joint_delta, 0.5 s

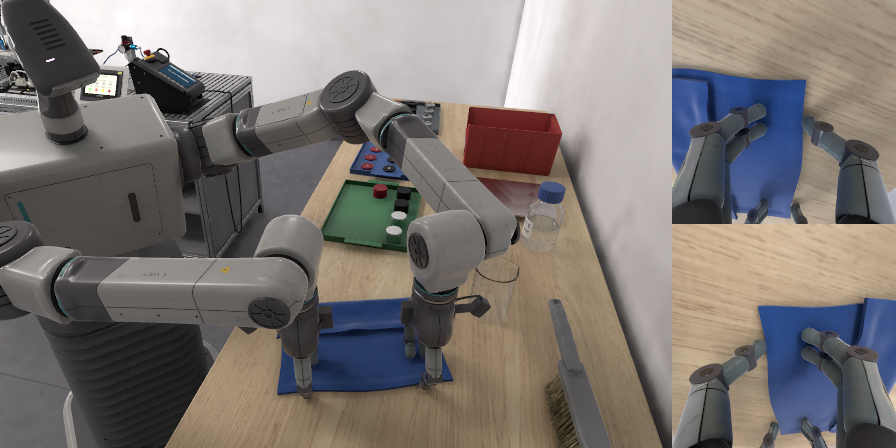R joints 112 -19 -85 31 -86 94 77, 625 208 19, -2 8 -100, -89 45 5, 39, tips 0 -28 146, 12 27 147, -12 27 147. L joints -41 140 42 63 -57 83 -17, 703 367 20, -4 2 -100, 89 -44 -5, 39, tips 0 28 145, 12 -27 147, -12 -27 146. Torso joints 130. Camera 1060 -4 602, -72 43 -55, 52 86 0

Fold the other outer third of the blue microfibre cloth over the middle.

R496497498494499497497483t500509500i500492500m500491500 L493500498499501493498484t500491500i500508500m500507500
